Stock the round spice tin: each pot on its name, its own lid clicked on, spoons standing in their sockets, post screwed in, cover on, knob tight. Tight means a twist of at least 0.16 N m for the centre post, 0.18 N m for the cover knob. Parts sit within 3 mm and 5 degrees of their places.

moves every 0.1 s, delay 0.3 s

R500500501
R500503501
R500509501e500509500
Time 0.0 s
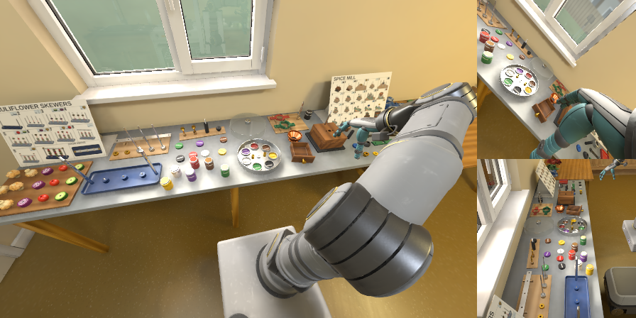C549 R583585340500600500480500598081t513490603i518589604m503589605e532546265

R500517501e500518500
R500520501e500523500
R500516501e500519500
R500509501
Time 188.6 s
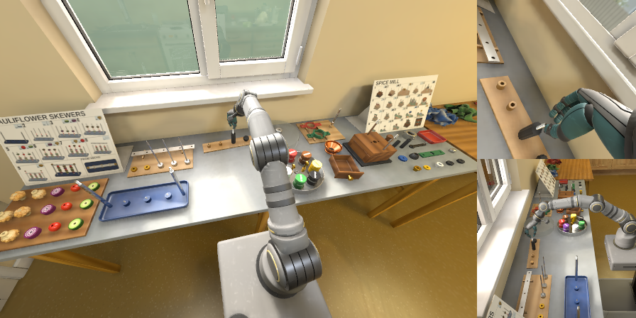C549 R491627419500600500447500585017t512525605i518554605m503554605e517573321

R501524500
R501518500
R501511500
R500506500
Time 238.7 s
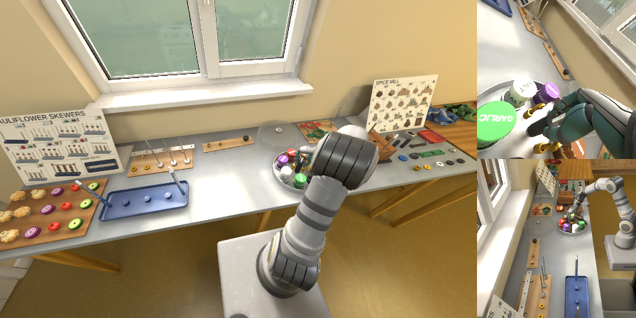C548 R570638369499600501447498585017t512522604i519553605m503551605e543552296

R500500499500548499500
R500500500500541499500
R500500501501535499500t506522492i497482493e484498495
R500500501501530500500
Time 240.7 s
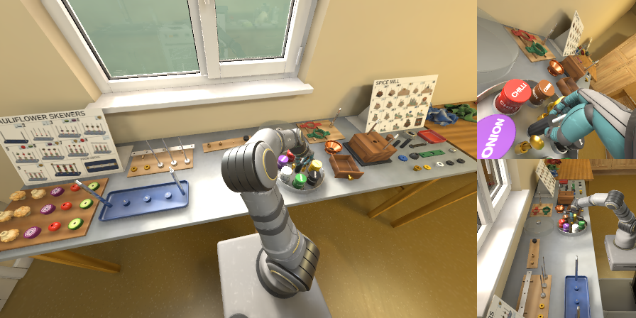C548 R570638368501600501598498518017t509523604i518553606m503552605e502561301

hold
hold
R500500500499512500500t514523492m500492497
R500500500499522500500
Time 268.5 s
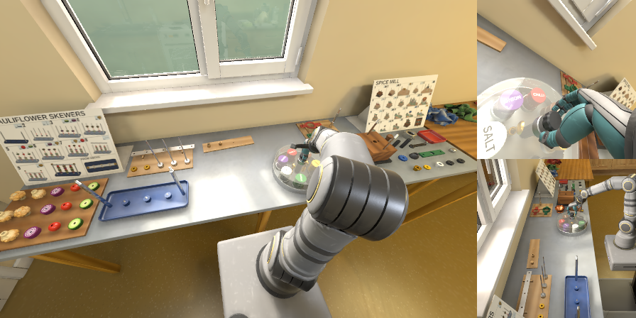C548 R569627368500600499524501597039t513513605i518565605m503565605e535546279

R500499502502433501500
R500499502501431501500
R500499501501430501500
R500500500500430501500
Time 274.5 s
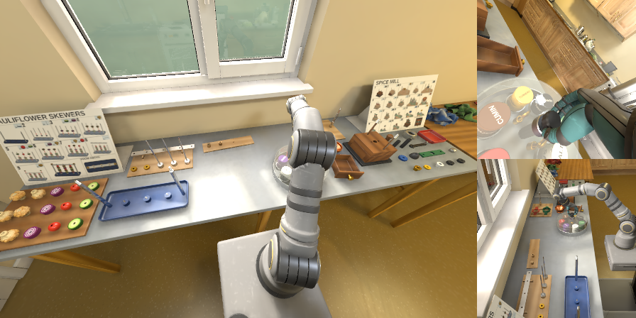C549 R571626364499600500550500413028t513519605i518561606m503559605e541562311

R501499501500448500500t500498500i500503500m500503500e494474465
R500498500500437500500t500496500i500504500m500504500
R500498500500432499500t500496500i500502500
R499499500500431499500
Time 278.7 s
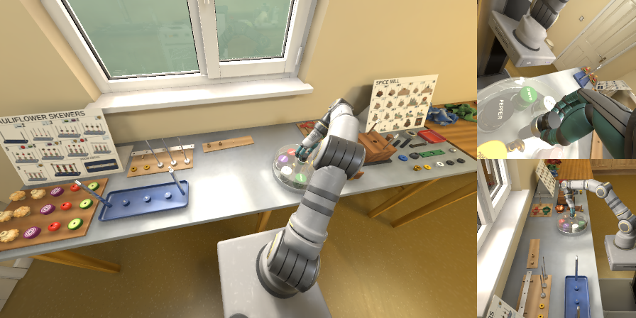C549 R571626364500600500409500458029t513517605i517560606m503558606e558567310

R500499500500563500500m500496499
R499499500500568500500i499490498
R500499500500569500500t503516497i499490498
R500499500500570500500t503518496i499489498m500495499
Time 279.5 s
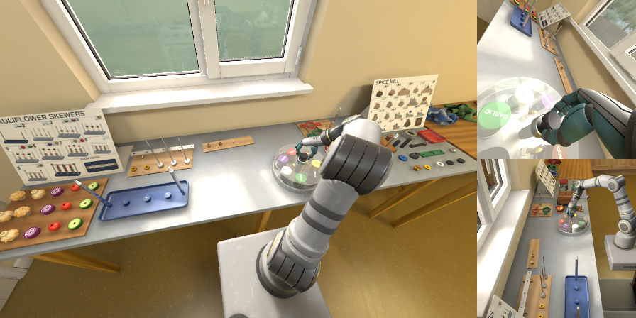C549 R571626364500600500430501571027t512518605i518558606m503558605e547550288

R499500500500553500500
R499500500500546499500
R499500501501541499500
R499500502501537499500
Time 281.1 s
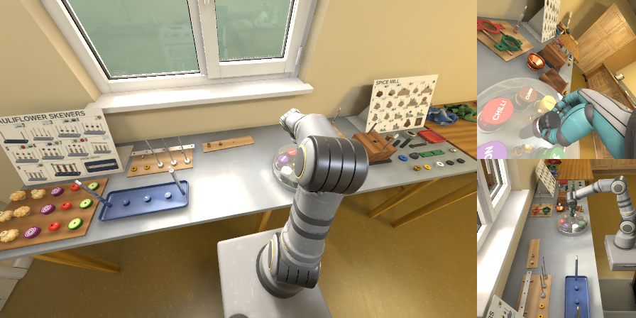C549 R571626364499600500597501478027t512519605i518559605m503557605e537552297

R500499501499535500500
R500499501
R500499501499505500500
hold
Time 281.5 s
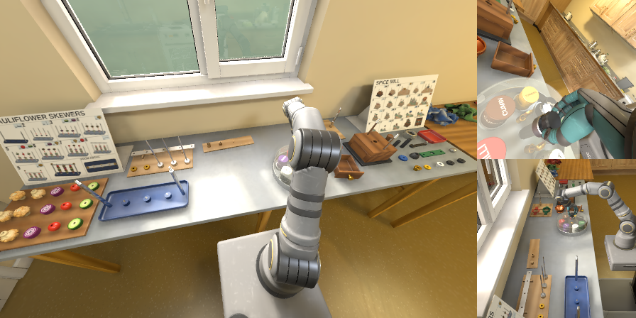C549 R568627364500600501557501418027t512519605i518559605m503558605e538562309

hold
Rt503514497i500490498m500496499
R500499501500498500500t501505499i500496499m500499499
R500499501500491500500t500499500i500501500m500501500
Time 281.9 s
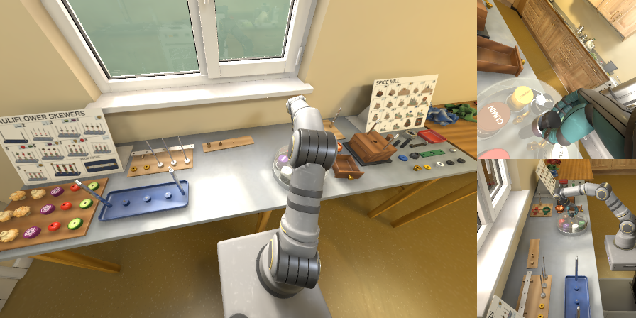C549 R571626364500600500549500413027t512519605i518559605m503558605e541562311

R500499501500482500500t500499500m500501500
R501499501500464500500t500498500i500501500m500502500
R501499501500448500500t500497500i500502500m500502500
R500499500500436500500t500495500i500504500m500505500
R499499500500432500500t500496500m501505500
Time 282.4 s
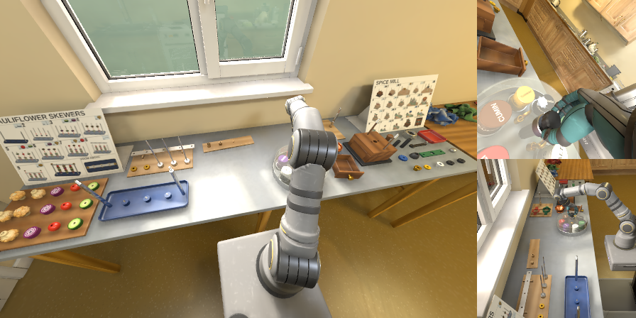C549 R568627364500600500561500421030t512518605i518562606m503560605e537561307

R499499500500431499500t500498500i500502500m501503500
R500499500500431499500
R499499500500431500500i500499500
R499500500500432500500
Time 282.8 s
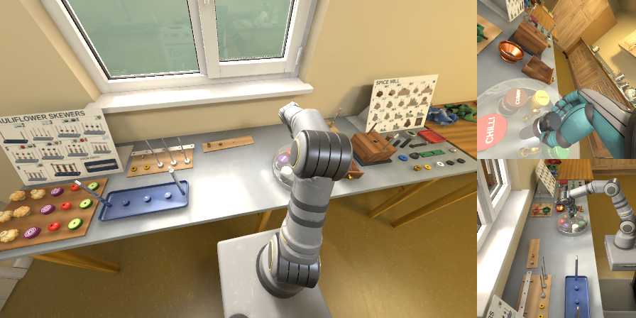C549 R568627364499600500598501481039t512514605i518565606m503564605e534551291

R500499500500441500500
R501499500501451500500t500501500
R502499500501459500500
R502499501501463500500
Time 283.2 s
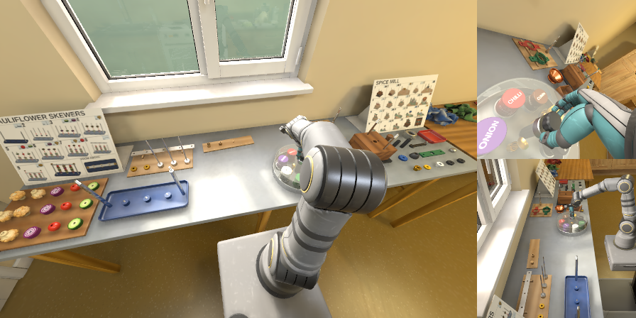C549 R571626364500600499582501558039t512513605i518565606m504565605e536546277

R502499501501464500500
R502499501501464500500
R501499501501463500500
R500499502501457500500
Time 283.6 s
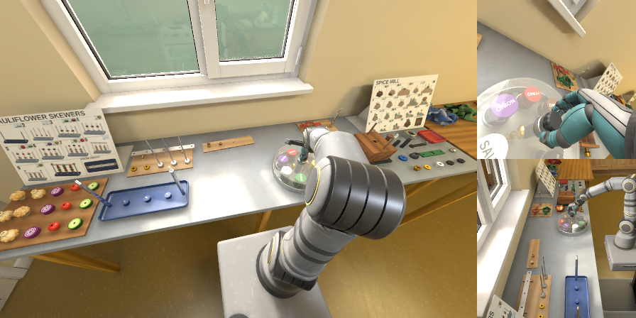C549 R571626364500600499545501590038t512514605i518564606m504565605e536545274

R500499502501446500500
R500499502501437500500
R500499502501432501500
R500499502501430501500e534519542
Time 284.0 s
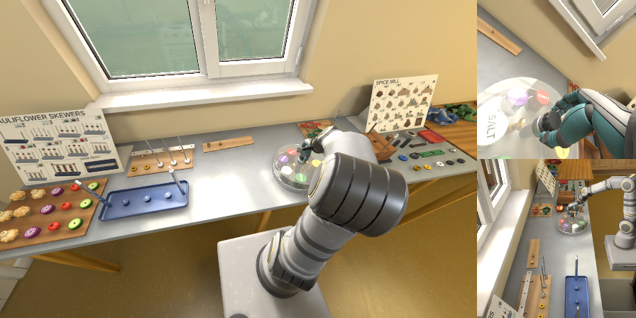C549 R571626364500600499500501600038t512514605i518564606m504565605e539546278

R500500501500430501500
R500500500500430501500
R500501499499430501500
R500501499499430501500
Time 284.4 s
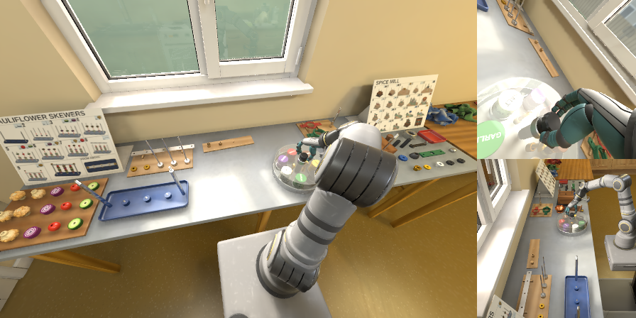C549 R571625365501600500430501571038t512514605i518564606m504565605e549552291

R500501499499431500500
R500501500499443500500
R501501500499465500500
R500500500
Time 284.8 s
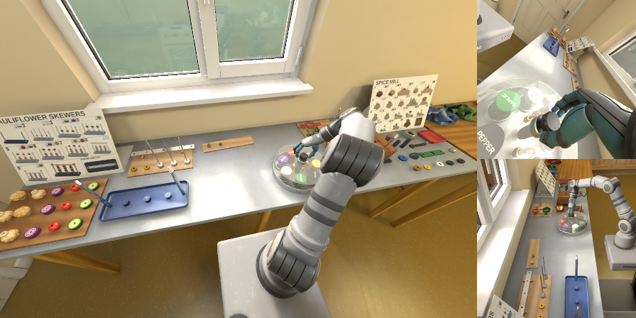C548 R569627368500600501400500497038t512514605i518564606m504565605e555564309

hold
R500500500500499500500
hold
hold
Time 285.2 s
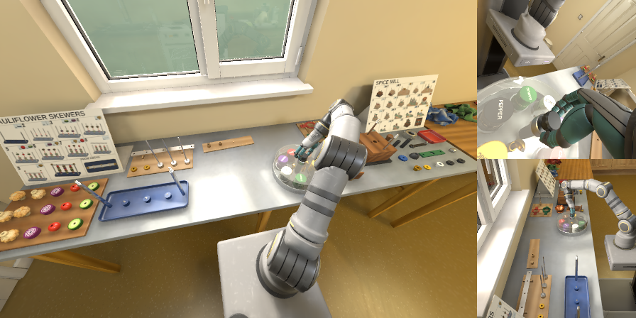C549 R569626367500600500410500457038t512514605i518564606m504565605e556568313

Rt500503500i500496500m500497500
Rt500505500i500494500m500495500
Rt500505500i500494500m500495500
Rt500505500i500493500m500495500
Rt500500499i500499500m500495500
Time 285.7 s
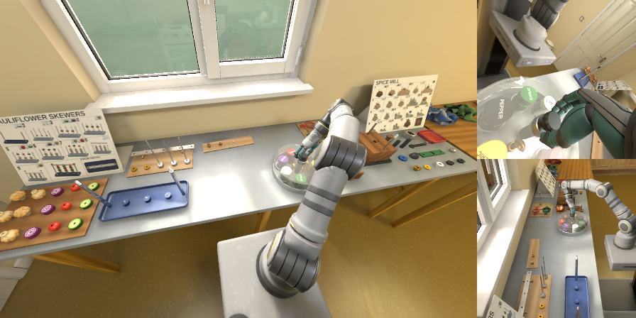C549 R569626367500600500410500457035t512515605i518563606m504563605e556568313

Rm500495500
R500500500500502500500t500505499i500494498m500499499
R500500501500507500500t501512498i499490498m500498499
R500499501500515500500t501515497i499489497m500497498
R500499500500532500500
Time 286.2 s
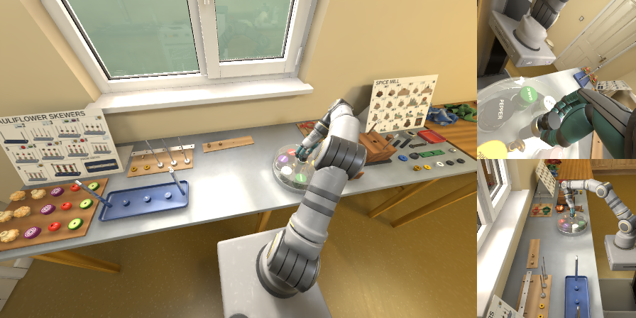C548 R569627368500600500410500457030t512516604i518560606m504558606e556569314

R500499500500550500500t501513498
R500499500500563500500
R500499501500568500500
R500499501500570500500t502515497i500489498
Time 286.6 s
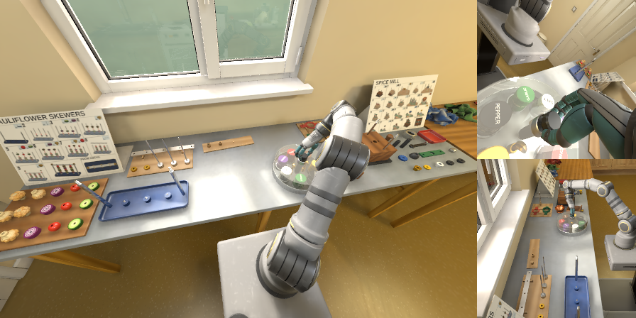C549 R569626367500600500402500479028t512518604i518559606m504558605e555563308

R500499501501570500500t503517496i500488497m500496499
R500500500501570500500t503519495i499487497
R500500500501569500500
R500500500500564500500
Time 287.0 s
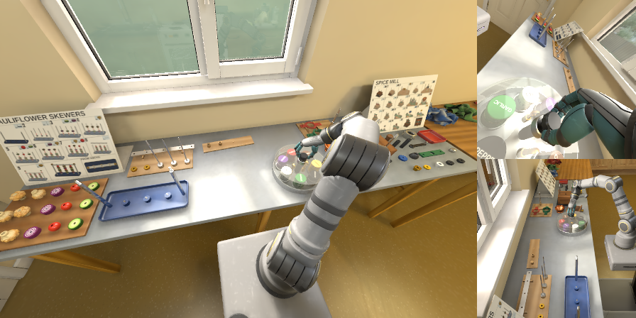C548 R569627368500600500417500555028t512518605i518558606m504558605e548553295

R500500500500559500500
R500500500500553500500
R500500500500546499500
R499500501500540499500
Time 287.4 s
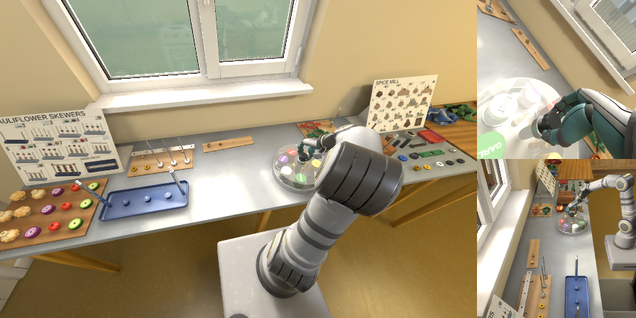C548 R570627368500600499481501598027t511518604i518558606m503558605e538547283

R499500501500537499500
R499500501500538499500
R499500501500541499500t504516496i499485496m500494498
R500500501500543499500
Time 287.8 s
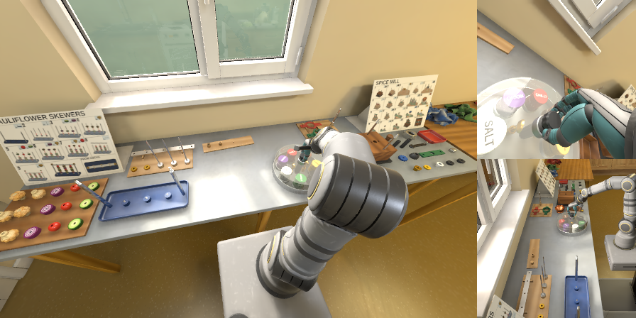C549 R569626367499600499535501594027t511519604i518559606m503558605e534546277

R501500501500549498500
R501500501499557498500
R501499501499565498500
R500499501499569498500
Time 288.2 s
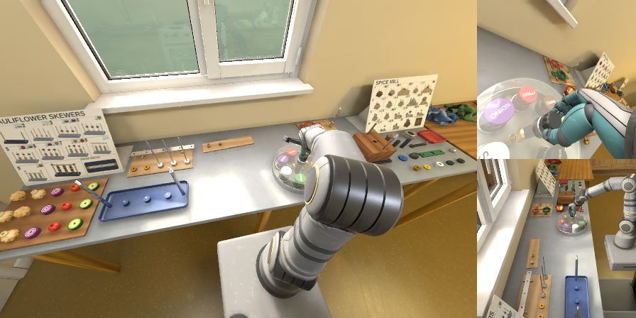C548 R569627368498600500574501567027t512519604i518559606m503559605e534546281

R500500501499570498500
R500500501499570499500
R500500501498570500500
R499500501498570500500
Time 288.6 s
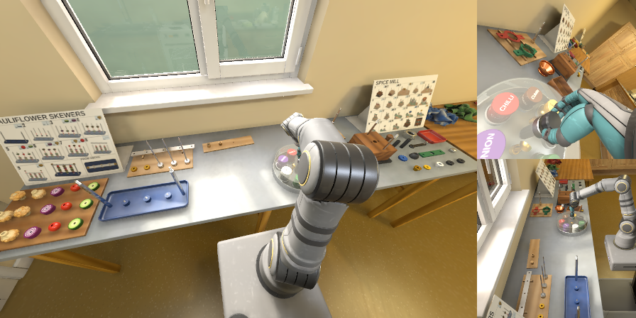C548 R570627368499600501600501498027t513519604i518559606m503558605e535551296

R499500501498558500500
R499500501498536500500
hold
hold
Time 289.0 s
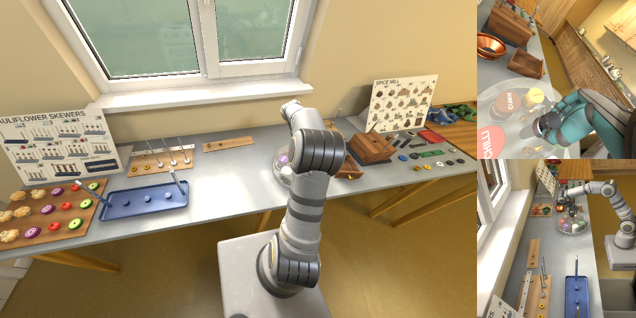C548 R570627368500600501567501426027t513519604i518559606m503558605e537561312

hold
hold
Rt501509498i500493498m501498499
R500499501500498500500t501500500i500499500m500499500
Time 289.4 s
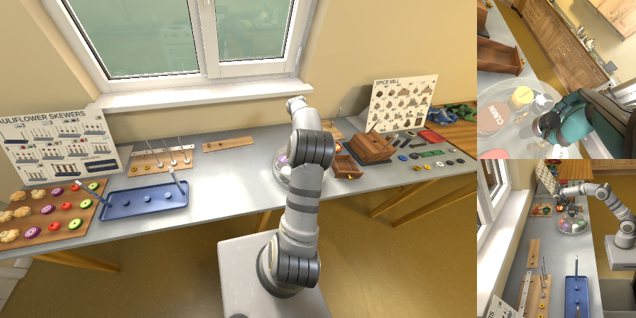C548 R570627368500600500549500413027t513519604i518559606m503558605e538563315

R500499501500491500500t500499500i500501500m500501500
R500499501500482500500t500498500i500501500m500502500
R500499501500464500500t500498500i500502500m500502500
R500499501500448500500t500497500i500502500m500503500e494474465
R500499500500437500500t500497500i500505499m500505500
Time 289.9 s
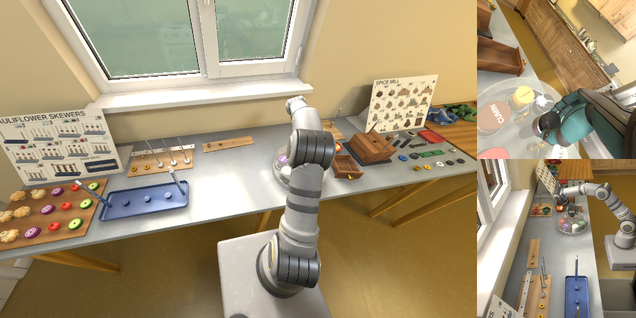C549 R569626367500600500557500418030t513517604i518561606m503559605e537562313

R500499500500432499500i500504499
R500499500500431499500i500502499m501502500
R499499500500430500500
R499500500500431500500i500499500
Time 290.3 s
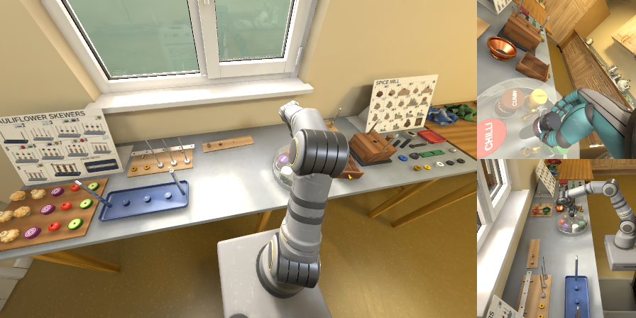C549 R568627364499600500596500471038t513514604i518565606m503564605e535553296

R499500500500432500500
R500500499501441500500
R501499500501452500500
R502498500501459500500
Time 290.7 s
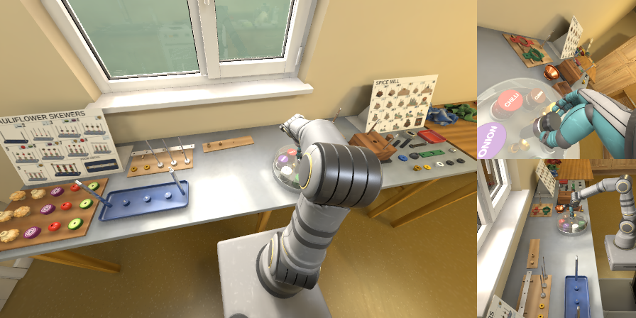C549 R571626364500600499587501550038t513514604i518565605m504564605e536546280

R502499501501462500500
R502499501501463500500
R502499501501464500500
R501499502500463500500
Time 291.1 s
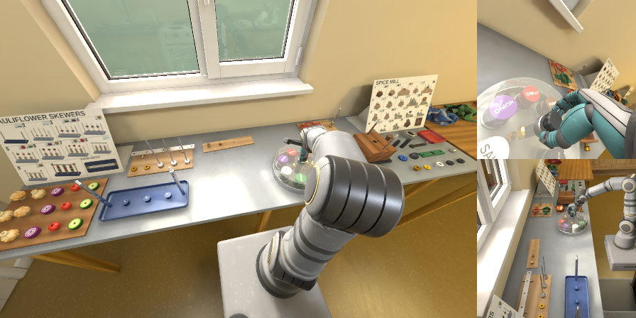C549 R571626364500600499544501590038t513514604i518565605m504564605e536545274

R501499502501457500500
R500499502501447500500
R500499502501437501500
R500498502501432501500
